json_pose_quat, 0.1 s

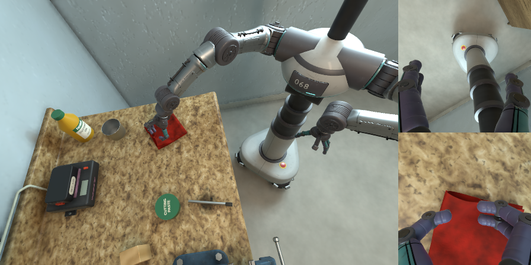R 521 -345 961, 51 -16 -84, -4 -99 16, 24, tips 0 -18 84, 8 17 85, -8 17 85. L 224 109 921, 0 0 -100, 0 -100 0, 83, tips 0 50 96, 8 -49 97, -8 -49 97. Camera 634 33 1569, -31 -37 -88, -60 79 -12
{"right": {"position": [0.521, -0.345, 0.961], "rotation": [0.083, 0.960, 0.001, 0.268], "gripper": 0.024, "thumb": [0.000, -0.018, 0.084], "index": [0.008, 0.017, 0.085], "middle": [-0.008, 0.017, 0.085]}, "left": {"position": [0.224, 0.109, 0.921], "rotation": [0.000, 1.000, 0.000, 0.000], "gripper": 0.083, "thumb": [0.000, 0.050, 0.096], "index": [0.008, -0.049, 0.097], "middle": [-0.008, -0.049, 0.097]}}

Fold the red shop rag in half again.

{"right": {"position": [0.531, -0.352, 0.940], "rotation": [0.077, 0.955, -0.048, 0.283], "thumb": [0.000, -0.019, 0.084], "middle": [-0.008, 0.018, 0.085]}}
